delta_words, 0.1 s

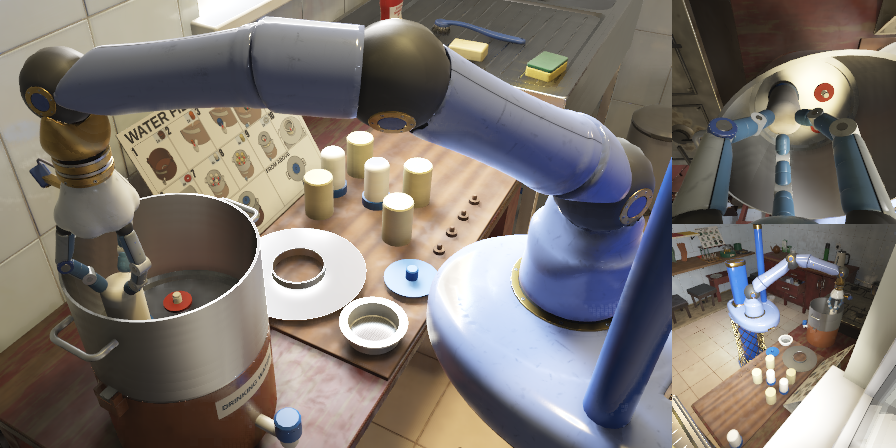R -271 533 579, 0 100 0, 89 0 46, 28, tips 0 -21 147, 19 12 147, -21 10 147. Base. Camera 805, -1 62 79, 100 1 0

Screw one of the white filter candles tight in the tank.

R down 2 tipaway 0 close 15t500501500i486500495m515499495 B500500500
